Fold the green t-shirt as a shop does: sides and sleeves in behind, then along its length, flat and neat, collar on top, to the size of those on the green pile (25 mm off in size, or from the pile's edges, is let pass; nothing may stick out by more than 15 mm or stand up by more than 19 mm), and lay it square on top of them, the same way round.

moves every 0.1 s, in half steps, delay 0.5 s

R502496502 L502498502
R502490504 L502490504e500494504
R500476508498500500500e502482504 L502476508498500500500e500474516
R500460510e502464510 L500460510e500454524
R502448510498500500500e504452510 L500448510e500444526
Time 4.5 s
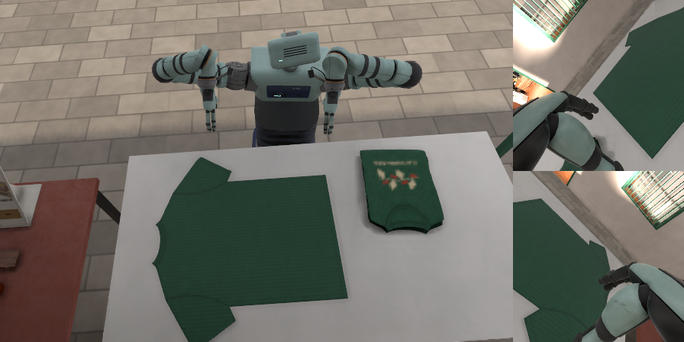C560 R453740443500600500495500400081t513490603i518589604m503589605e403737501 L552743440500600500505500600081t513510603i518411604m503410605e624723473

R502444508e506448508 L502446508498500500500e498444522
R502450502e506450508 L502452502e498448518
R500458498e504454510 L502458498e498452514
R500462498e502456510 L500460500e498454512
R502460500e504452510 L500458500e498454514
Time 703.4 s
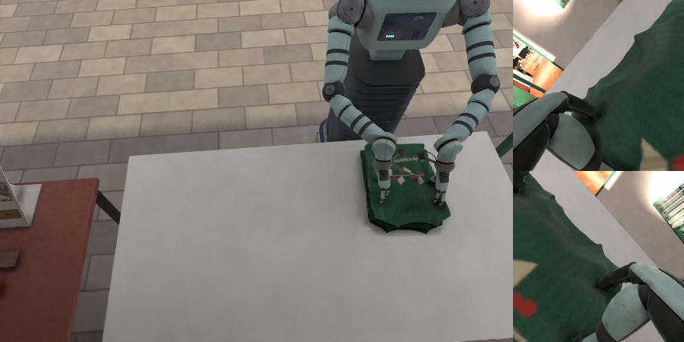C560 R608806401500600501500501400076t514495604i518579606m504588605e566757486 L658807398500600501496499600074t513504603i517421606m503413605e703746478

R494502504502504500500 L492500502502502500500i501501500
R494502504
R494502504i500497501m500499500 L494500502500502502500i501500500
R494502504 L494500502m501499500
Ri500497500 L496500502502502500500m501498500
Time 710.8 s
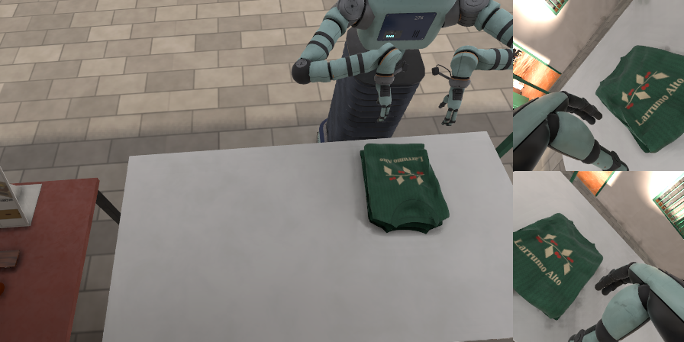C560 R606758460500600508497508400065t513500604i517576606m504579605e535732488 L663758452500600508503492600060t513497606i518425605m504423605e738715483

R502534484t500497500e508536512 L498534468496496500500t500498500i500499500m500501500
R502534486496502500500 L498534470496494500500
R502534486496504500500 L498532470496494500500i500497500
R502534484 L498532470496494500500
R502534484496504500500 L498532468496494500500
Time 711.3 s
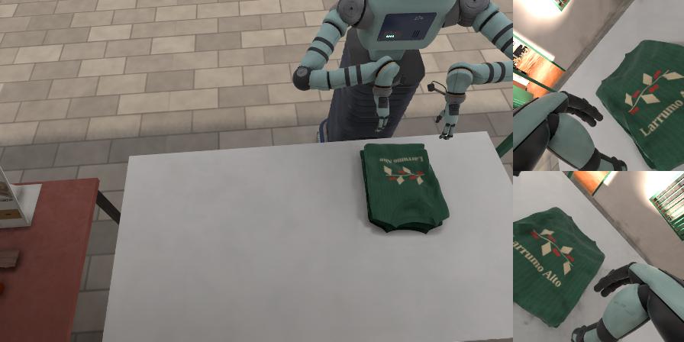C560 R607769455500600506496506400055t513507605i518573606m504575605e537743491 L662768443500600506498494600057t513496605i518427605m504426605e734723482

R500532482 L500532466496494500500t500501500
R500534482496504500500 L498532466
R502534482496504500500 L500532466496496500500
R502534484498504500500 L500532468496494500500
R500534486498506500500 L500534470496494500500
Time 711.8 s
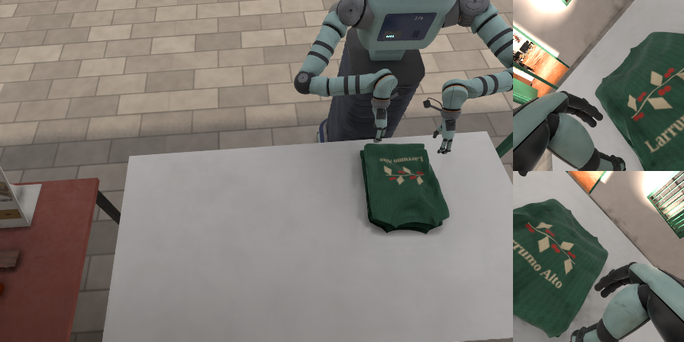C560 R607779450500600504493504400058t513504605i517575606m504575605e539752494 L661778434500600504493496600054t513494605i518427605m504427605e730730481

R500534490496504500500 L500536474496494500500
R500536494496502500500 L500536478496494500500
R500536498498502500500 L502538484
R500538500 L502544490
R500538502 L504546496
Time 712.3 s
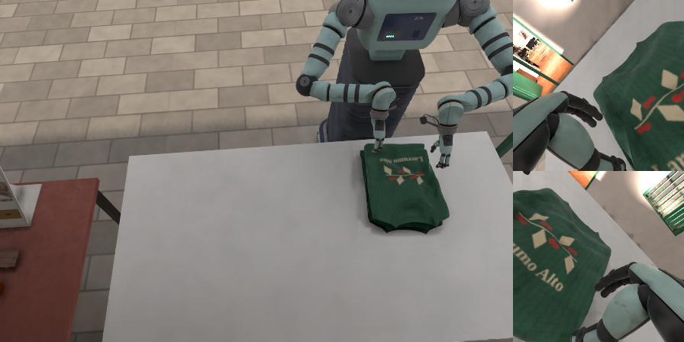C560 R607789444500600502489502401058t513504605i517575606m504575605e541757496 L660787424500600502488498599055t512495605i518427605m504427605e725736480

R500534502 L508542500
R500520502m500499500 L506524504
Rt500506500i500497500m500498500
Rt501511500i500493500m500496500
Rt501514500i500491500m500495500
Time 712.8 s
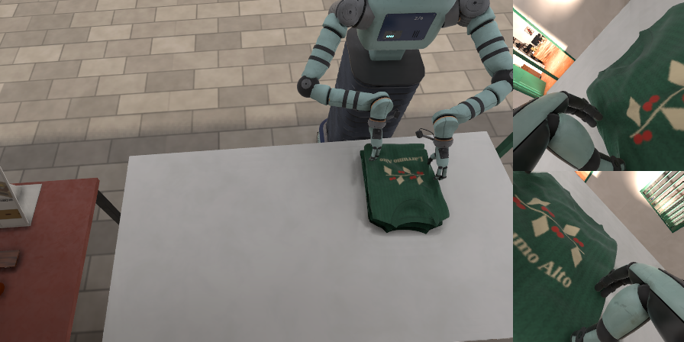C560 R607800442499600500487500401058t513504605i517575606m504575605e543761498 L660799417500600500484500599055t512495605i518427605m504427605e720742480

Rt501510499m500495500
Ri500495500m500494500 L500498502
R500500502i500496499m500493499 L500500502
R500502502t499501500m500494500 L500502502
Rt499500500
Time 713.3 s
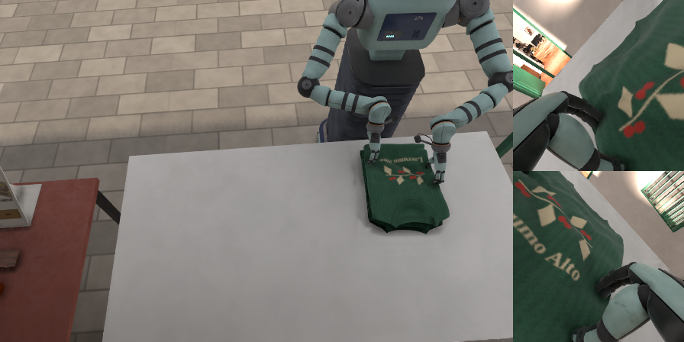C560 R607805442500600500487500401052t513508605i517572606m504573605e543763499 L662805417500600500484500599055t512495605i518427605m504427605e719745481

R500500502i500499500 L500500502m500499500
R500502502m500498500 L500502502
R500502502 Lt501500500
R500502502
Rt500499500 L500502502
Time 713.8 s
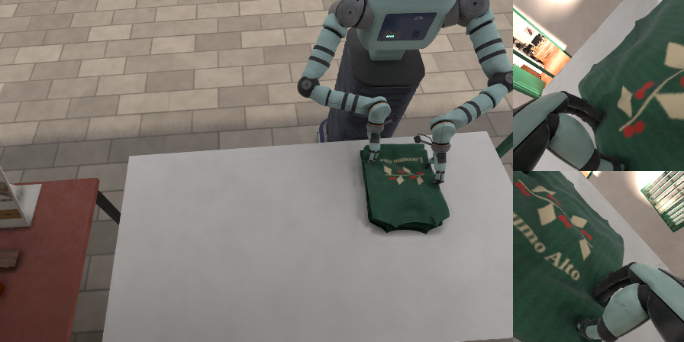C560 R607806442500600500487500401034t514517604i517564605m504564605e543763500 L662806417500600500484500599055t512495605i518427605m504427605e719746481

R498502502
R498504502 L500502502
Lm500500501
L500504502t501501500
hold
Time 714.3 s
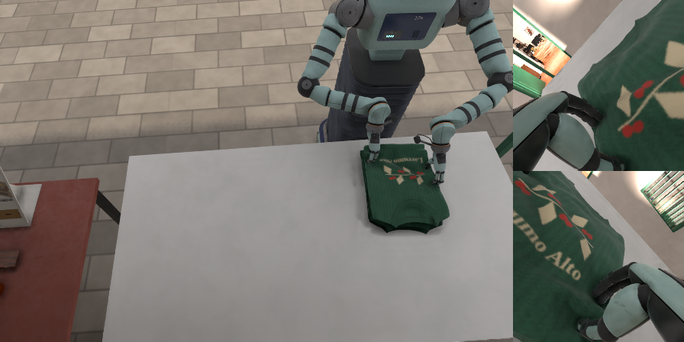C560 R607806442500600500487500401034t513517604i517563605m504563605e543763500 L662806417500600500484500599055t513494605i518427605m504426605e719746481

R500504502
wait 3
R500498500
R500500502t500496501i500503501m500503501
R500504504t500491501i500509501m500509501 Lm500500499
Rt500489500i500512500m500512500
Rt500488500i501512500m500512500 Li500500499
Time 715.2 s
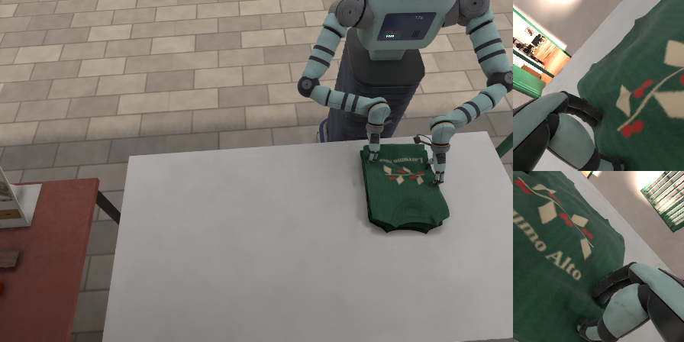C560 R607807442500600500487500401035t513516604i517563605m504563605e543763500 L662807417500600500484500599055t513495605i518427605m503426606e719746481

Rt500489499i501510499m500510499
Rt500491499i501508499m500507499
Rt500492499
Rm499504500 Lm500501501
Li500501501
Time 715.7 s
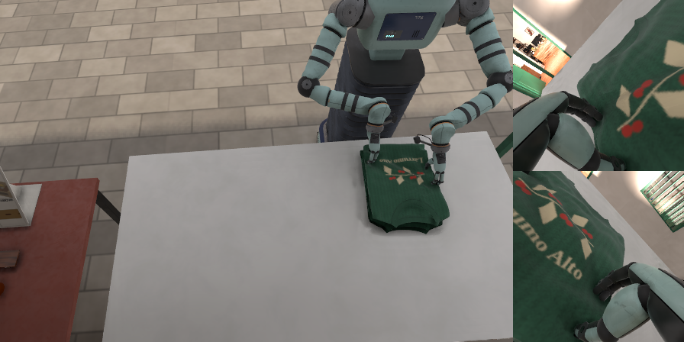C560 R607807442500600500487500401048t513510605i517570606m504570605e543763500 L662807417500600500484500599056t513495604i518427605m503426605e719746481

Rt500498500i500503500m499502501
Ri500502500m500501501
Rt500506501i500495501m500499501
Rt500513501i500490501m500496500
Rt501519500i500486500m500494500
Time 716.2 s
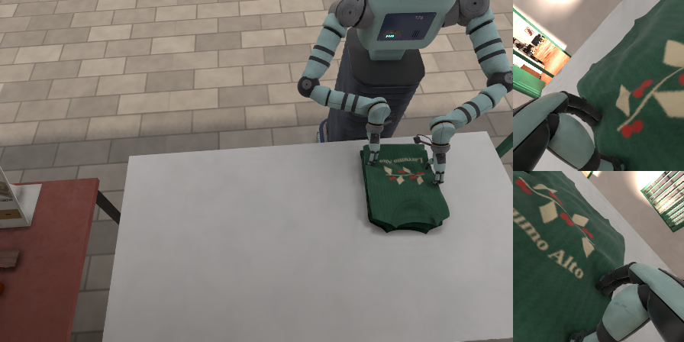C560 R607807442500600500487500401065t513500604i518577605m503577604e543763500 L662807417500600500484500599055t513495604i518427605m503427605e719746481

Rt501518500 Lm501500500
Rt501512499m500495500
Ri500494500m500494500
Rt500504499i500495500m500494500 Li501500500
Rt500501500i500496500
Rm500496500
hold
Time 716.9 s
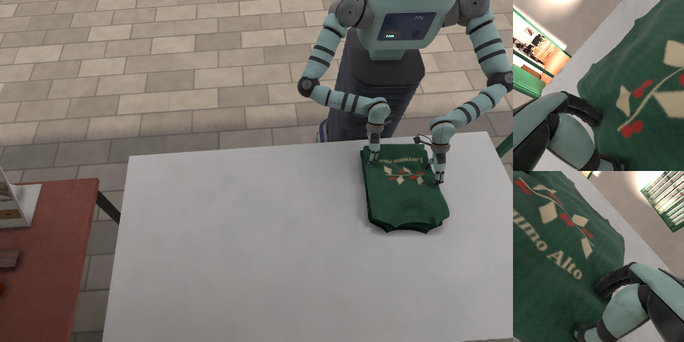C560 R607807442500600500487500401046t513512605i518568605m503573605e543763500 L662807417500600500484500599055t513495604i518427605m503427605e719746481

R498502502 Li500499500
Rt500501500 Li499499500
Lm500499500
Rt499500500
Rt499498500i500501500m500501500 Lm499500500
R500500502t499492500i500507500m500506500
Rt499486500i500513500m500511500 Lt502501500
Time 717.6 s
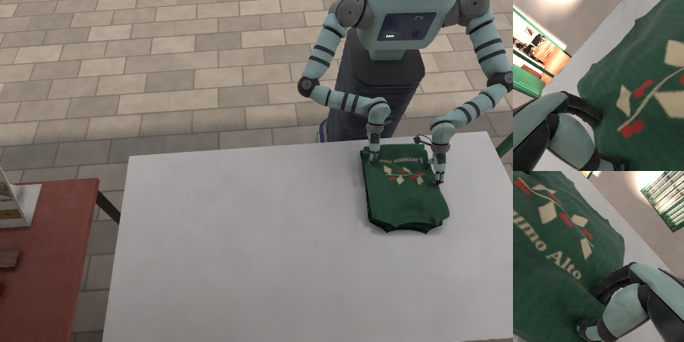C560 R607807442500600500487500401038t513515605i518564605m503567605e543763500 L662807417500600500484500599056t513495604i518427605m504427605e719746481

R498498502t500486500i500514500m500511500 Lm500500501
Rt500487500i500513500m500510500
Rt500490499i500510499m500507500
Rt500493499i500507499m500505500
Rt500495499i500505499 Lm501500500
Rt500507501i500495501m500497500 Li501500500
Rt501518502i500488502m500493500
Rt501528500i499481501m500490499
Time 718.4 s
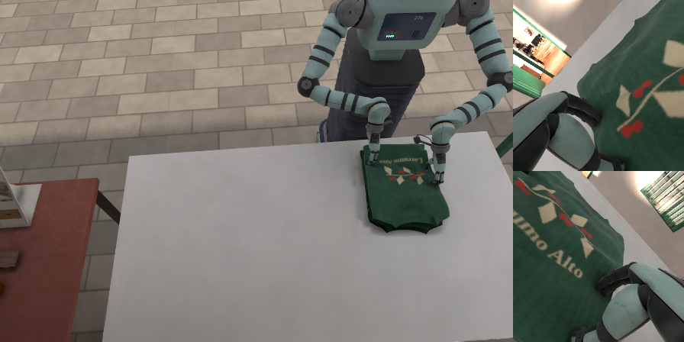C560 R607806442500600500487500401063t513502605i518577606m503578605e543763500 L662807417500600500484500599056t513495604i517426605m503426606e719746481

Lt501500500
Rt500512499i500491500
Rt500510497i500489498m500490500
Rt500506498m500489500 Li499501500
Rt500503498
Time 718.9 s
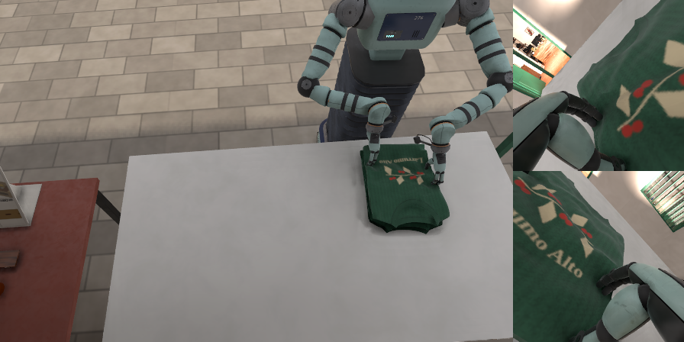C560 R607807442500600500487500401066t513501605i518579606m503578605e543763500 L662807417500600500484500599056t513495604i518427605m504427606e719746481

Rm500494500
Rt500499500m500496500
Rt500498501i501499500 Lm500500499
Rm500498500
Rt500498501
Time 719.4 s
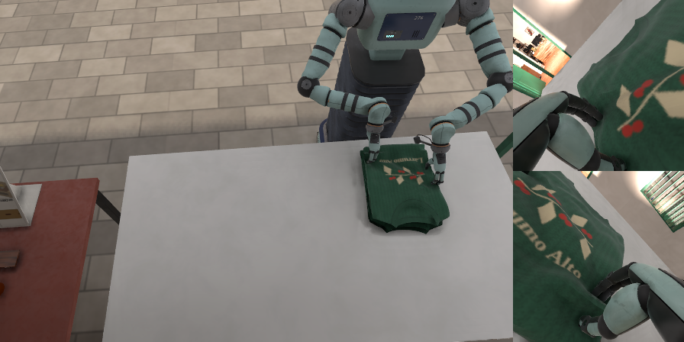C560 R607806442500600500487500401028t513523604i517562605m503565605e543763500 L662807417500600500484500599056t513495604i518427605m504427606e719746481

Rm500498500 Lm500499500
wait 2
Ri500500501 Lm500500501
Rt499498501e500494494 Li501500500
R502498504e492462474
Rt500499500e487428452
R502500502i500499500m500497500e491410446
Re501408446
Re511408450
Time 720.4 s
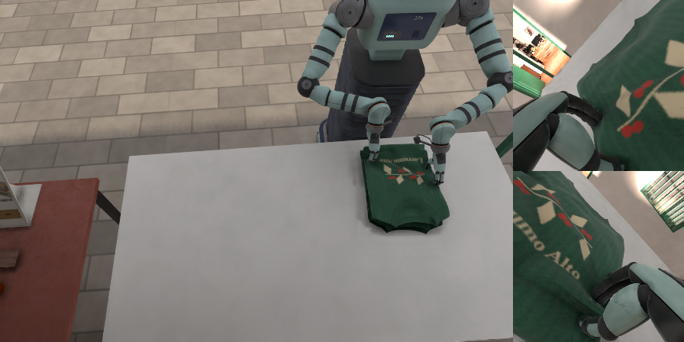C560 R607806442500600500487500401027t513521604i518560605m503561605e543763500 L662807417500600500484500599056t513495604i517427605m503426605e719746481

Re517410456
Re529410460
Re541410461
Re548418467 Li499500500
R500498502t500496501i500503500m500502500e538442479
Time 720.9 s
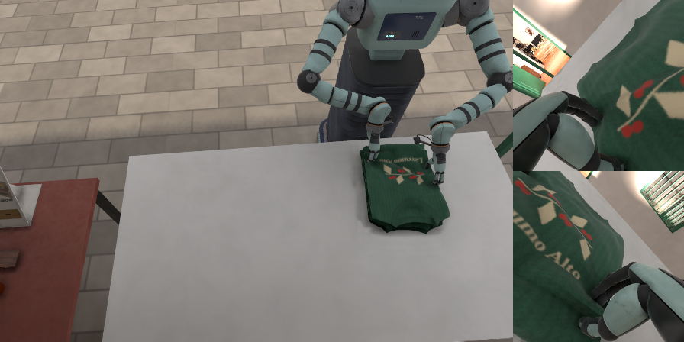C560 R607807442499600499487499401028t513520604i518560606m503560606e541745489 L662807417500600500484500599056t513495604i518427605m503427605e719746481

R500496502t500484502i500516502m500515502e518474492 L500500502
R500494502t500474500i500524500m500526500e504492498 L500496502
R498488502t500473498i500526498m500524500 L500490502
R500482500t500477496i500522495m500523497 L498484502
R500474500i500512496m500516496 L500476502
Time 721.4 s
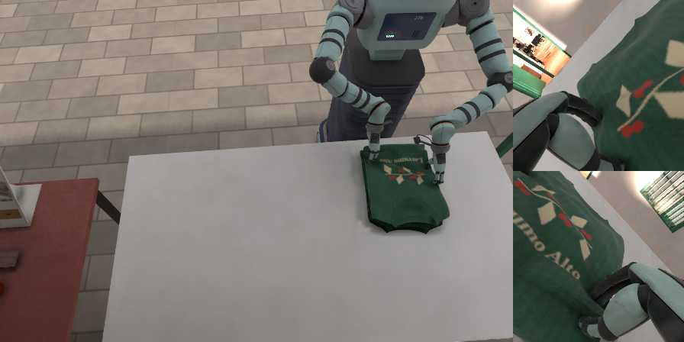C560 R607806442500600499487499401027t513520604i518559606m503559606e550721478 L662807417500600500484500599056t513495604i518427605m503427605e719746481

R500468502t500496499i500503499m500506499 L500468504
R500462504t500501500i500499500m500499500 L500462504t499500500
R502462508t500503501i500499500m500496501 L502456508
R500464512 L500454516500502500500
R502464516500498500500 L500454526500506500500
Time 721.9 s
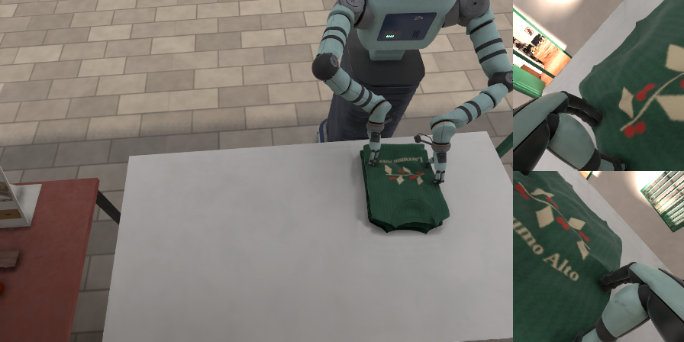C560 R607804442500600500487500401081t513489603i518590604m503589606e551716477 L661804417500600500484500599056t514495604i517427605m503426605e719745481

R502460522 L502452534502506500500
R500456528500498500500e496464506 L501452546502506500500
R502454534 L499454556500508500500
R503454538500498500500 L497456568500508500500
R505454540502496500500 L495458576502508500500e524474504
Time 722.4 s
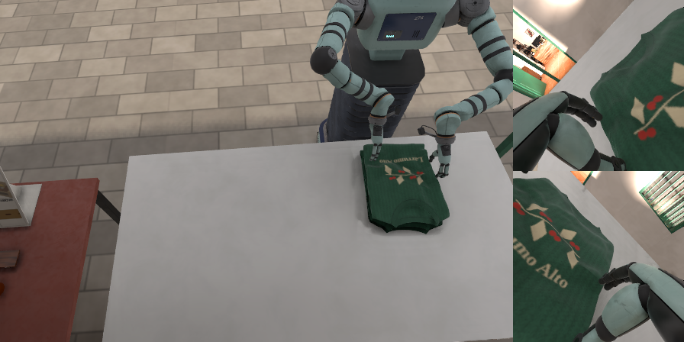C560 R607794443500600500487500401081t513489603i518589604m503590605e549710478 L662794419500600499485501599056t513495604i517427605m503426605e722741481

R505454542 L495458578502508500500
R503456544500498502500 L497460576502508500500
R503456544500498502500 L497460574502508500500
R505458546502498500500 L497460576502508498500
R505462546502498500500 L497462572502508498500
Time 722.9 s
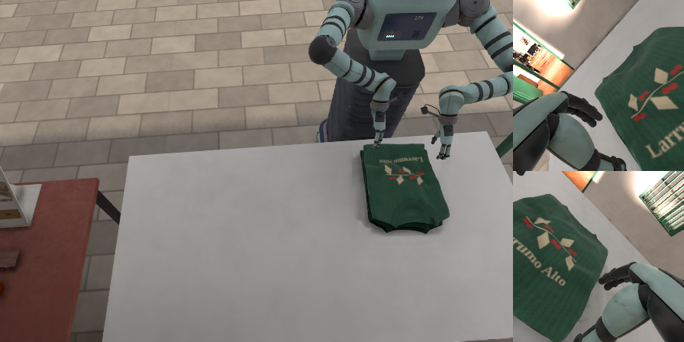C560 R608783452500600500489500401081t513489603i518589604m503590605e547700480 L662782434500600499492501600056t513495604i517427605m503426605e730736482

R503464542500498500500 L497466568502508500500
R503468538500498500500 L497470562502506500500
R505474536e514462508 L497474554502504500500
R525486538502494498500e582402515 L499480544502504500500
R520492532502492498500e653338550 L498486534
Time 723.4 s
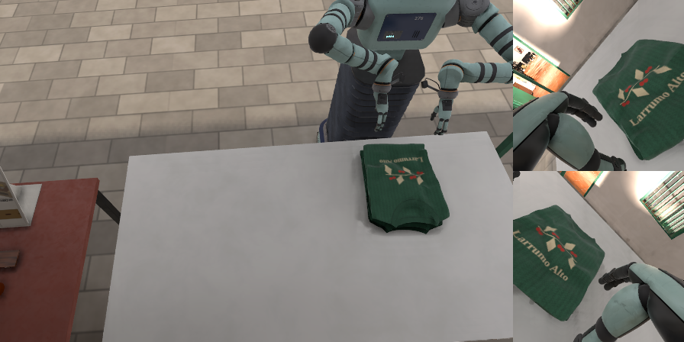C560 R609771463500600500491500400081t513489603i518589604m503590605e546691483 L661771454500600499500501600056t513495604i517427605m503426605e736729484

R490484510500502504500e663336588 L502490522502502500500
R480480498e593410567
L500496506
hold
L492498498
